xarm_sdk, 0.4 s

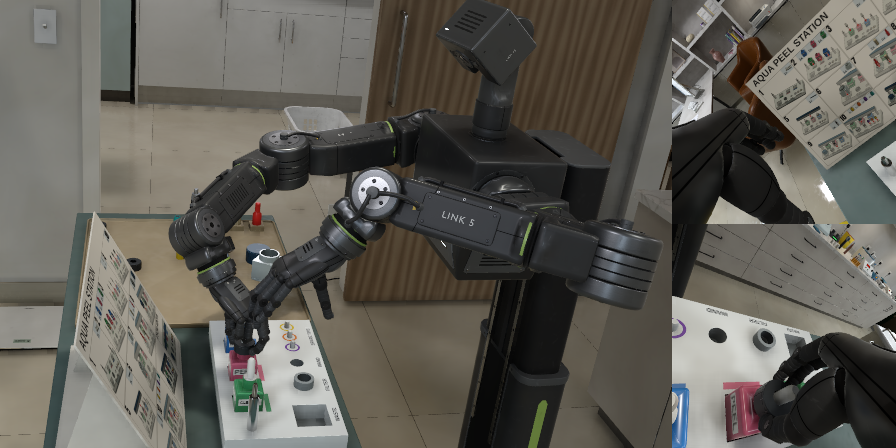R 474 116 101, 0 0 -100, -74 67 1, 30, tips 13 18 104, 20 61 106, 5 60 105, -9 34 55, -18 32 50. L 453 346 289, 0 0 -100, -100 0 0, 81, tips 13 10 103, 18 -89 104, 3 -90 105, -11 -90 102, -24 -88 86. Base. Camera 677 1288 836, -25 -88 -39, -97 23 11
right.set_servo_cartesian([474.5, 115.9, 101.2, 179.7, 0.1, -131.9])
right.set_gripper_position(317)
right.move_thumb(12.9, 17.9, 104.4)
right.move_index(19.5, 60.7, 105.5)
right.move_middle(5.1, 60.4, 105.5)
right.move_ring(-8.5, 34.3, 54.8)
right.move_little(-17.9, 32.5, 49.6)
left.set_servo_cartesian([453.3, 345.8, 288.7, 179.9, -0.1, -89.9])
left.set_gripper_position(850)
left.move_thumb(12.6, 10.3, 103.3)
left.move_index(17.7, -89.0, 104.3)
left.move_middle(3.3, -89.5, 105.3)
left.move_ring(-10.6, -90.1, 102.1)
left.move_little(-23.7, -87.9, 85.7)
base.move(0.0, 0.0, 0.0)

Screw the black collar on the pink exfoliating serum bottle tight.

right.set_servo_cartesian([475.2, 114.0, 101.7, 180.1, -0.2, -132.6])
right.set_gripper_position(123)
right.move_thumb(13.8, 33.2, 100.1)
right.move_index(19.1, 54.1, 103.6)
right.move_middle(5.1, 54.2, 102.7)
right.move_ring(-8.5, 34.3, 52.8)
right.move_little(-17.4, 32.5, 47.6)
left.set_servo_cartesian([453.3, 344.3, 289.4, 179.9, -0.1, -90.0])
base.move(0.0, -0.1, 0.0)
